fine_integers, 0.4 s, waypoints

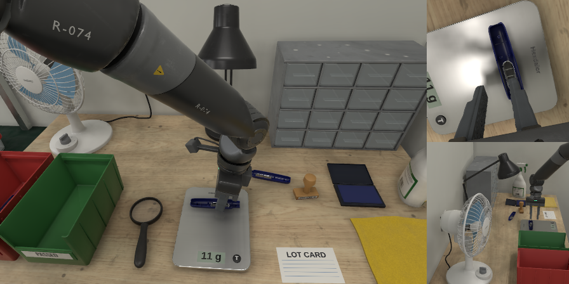R 429 -287 890, 1 20 -98, 100 -3 0, 29. Camera 48 -311 1376, 77 8 -63, 8 -100 -3
42946,-28689,88976,-21566,-20834,-2144,2933

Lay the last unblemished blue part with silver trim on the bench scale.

56319,-39095,90120,-22727,-18221,-3756,5967
